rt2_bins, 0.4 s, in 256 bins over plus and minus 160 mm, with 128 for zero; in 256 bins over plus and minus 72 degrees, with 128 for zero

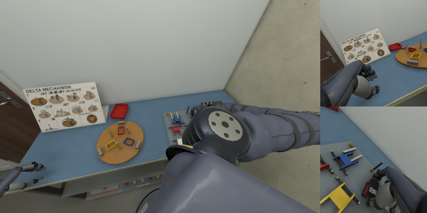R 161 -625 40, 0 0 -100, 85 -53 0, 50, tips 15 15 124, 24 80 126, 6 79 125, -10 40 66, -22 39 60. L 613 143 101, -1 -47 -88, -68 65 -34, 20, tips 15 -30 124, 21 -64 126, 4 -64 125, -12 -65 122, -27 -67 110. Base. Head -55 46. Camera 96 -67 662, 40 -57 -72, -82 -57 0

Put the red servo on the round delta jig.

0 128 128 128 128 128 128 174 129 143 125 127 121 127 128 121 126 128 128 126 129 128 126 128 128 128 128 128 128 203 128 128 128 128 128 128 128 128 128 128 128 128 128 128 128 128 128 128 128 128
